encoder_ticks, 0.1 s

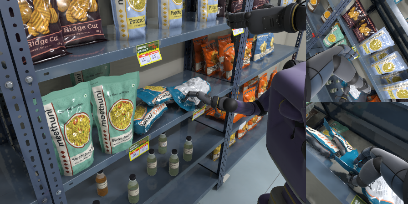R joints 15 31 -22 125 -44 -62 63, 550 -312 960, 76 -31 -57, 53 -22 82, 39, tips 17 13 105, 26 67 107, 7 67 107. L joints 104 26 -24 99 78 -83 123, 472 93 1452, 4 -100 -2, -95 -5 31, 83, tips 17 11 104, 26 -92 107, 7 -92 107. Torso joints 297. Camera 732 795 1547, 0 -89 -46, -100 0 -1
2216,2399,1799,3473,1551,1338,2766,39,17,13,105,26,67,107,7,67,107,3233,2340,1770,3174,2932,1099,3442,83,17,11,104,26,-92,107,7,-92,107,297

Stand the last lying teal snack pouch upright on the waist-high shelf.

2215,2399,1799,3472,1550,1339,2767,30,17,18,105,26,62,107,7,62,107,3233,2340,1770,3174,2932,1099,3442,83,17,11,104,26,-92,107,7,-92,107,297
